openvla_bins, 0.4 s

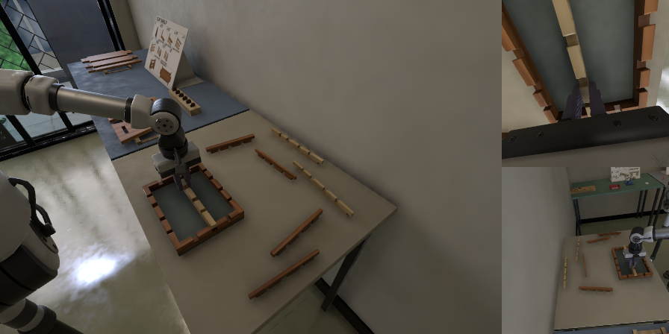R -192 49 698, -1 72 69, -81 40 -43, 13. Base. Camera 542, -1 -74 -67

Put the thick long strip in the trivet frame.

129 130 130 128 128 128 16 128 128 128
